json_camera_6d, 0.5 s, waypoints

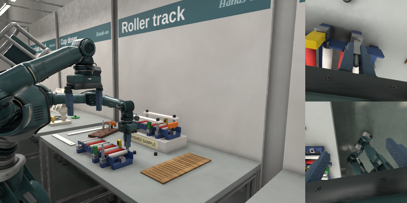R -232 28 764, -1 99 13, -56 10 -82, 110. L -136 233 1192, -1 99 13, 68 10 -72, 11. Base. Camera 468, 1 -99 -13
{"right": {"position": [-0.232, 0.028, 0.764], "rotation": [0.828, 0.077, -0.555, -0.560, 0.104, -0.822], "gripper": 0.110}, "left": {"position": [-0.136, 0.233, 1.192], "rotation": [0.729, -0.081, 0.680, 0.685, 0.101, -0.722], "gripper": 0.011}, "base": [0.000, 0.000, 0.000]}

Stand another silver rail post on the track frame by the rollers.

{"right": {"position": [-0.232, 0.028, 0.764], "rotation": [0.828, 0.076, -0.555, -0.560, 0.104, -0.822], "gripper": 0.110}, "left": {"position": [-0.136, 0.220, 1.191], "rotation": [0.729, -0.082, 0.680, 0.685, 0.100, -0.722], "gripper": 0.026}, "base": [0.000, 0.000, 0.000]}
